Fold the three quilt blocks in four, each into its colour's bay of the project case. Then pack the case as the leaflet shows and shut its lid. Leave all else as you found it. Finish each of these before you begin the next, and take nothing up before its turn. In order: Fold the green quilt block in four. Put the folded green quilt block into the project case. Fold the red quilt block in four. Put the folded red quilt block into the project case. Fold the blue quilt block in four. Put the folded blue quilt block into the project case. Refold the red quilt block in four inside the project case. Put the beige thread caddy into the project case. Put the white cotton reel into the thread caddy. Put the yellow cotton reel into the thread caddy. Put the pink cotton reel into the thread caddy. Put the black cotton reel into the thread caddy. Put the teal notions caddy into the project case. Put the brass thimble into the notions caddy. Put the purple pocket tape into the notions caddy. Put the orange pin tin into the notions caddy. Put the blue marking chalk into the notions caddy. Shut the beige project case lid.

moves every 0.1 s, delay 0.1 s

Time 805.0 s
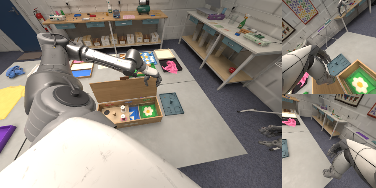C552 R648620279482597518571500570049t513518634i525583635m507584635r489584631e643520179 L520619365507600500400507497051t513483634i525416635m507415635r489415631e406549354 E536553

L473487533500502503500
L473488533500502503500
L473489533500503503500
L472491532499503503500
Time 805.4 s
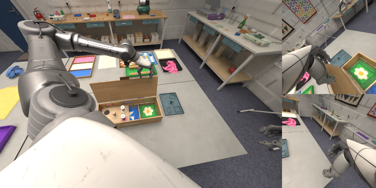C552 R648620279482597518571500570049t513518634i525583635m507584635r489584631e643520179 L508614380504600500400504500051t513483634i525416635m507415635r489415631e402539351 E536553

L471493532500502503500e501494500
L469498533500502503500e502497501
L466502534500502503500
L464506534500502503500
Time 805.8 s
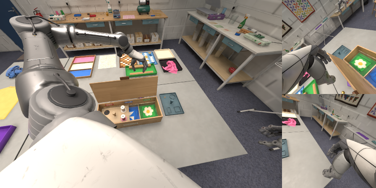C552 R648620279482597518571500570049t513518634i525583635m507584635r489584631e643520179 L496611394500600500400500504051t513483634i525416635m507415635r489415631e401536350 E536553

L463511533501502503500
L464514531501502503500
L469517525500502502500
L475518518500502502500
